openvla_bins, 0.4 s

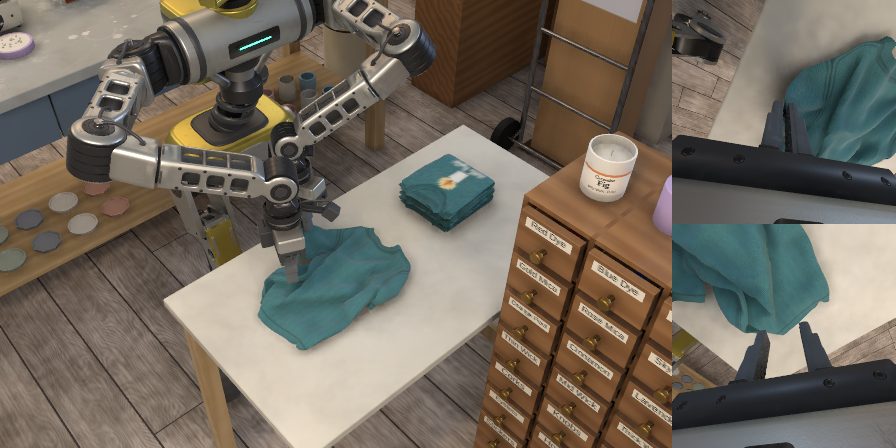R -86 80 1360, 3 73 68, 28 65 -71, 36. L -65 1 1570, 14 77 62, 84 24 -48, 5. Base. Camera 1139, -2 -72 -70

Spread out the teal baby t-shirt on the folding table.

113 131 142 125 96 98 91 133 108 125 129 138 147 0 128 128 128
